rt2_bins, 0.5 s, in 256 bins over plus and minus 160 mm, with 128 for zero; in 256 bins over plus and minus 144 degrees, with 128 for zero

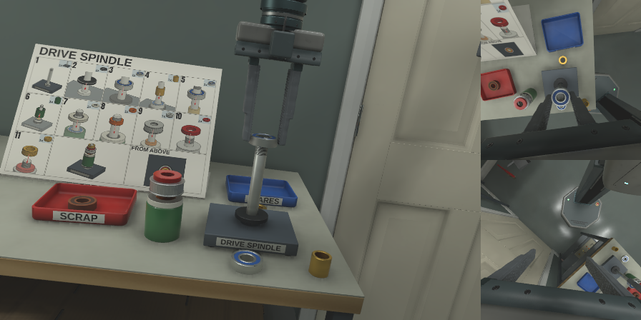R 372 -239 1243, 0 0 -100, 0 100 0, 128. L 529 164 1060, 0 0 -100, -55 -84 0, 46. Base. Camera 79 562 1173, 76 -60 -26, -59 -80 13

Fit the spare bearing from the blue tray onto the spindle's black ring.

0 128 128 128 128 128 128 0 130 129 69 128 128 128 183 128 128 128
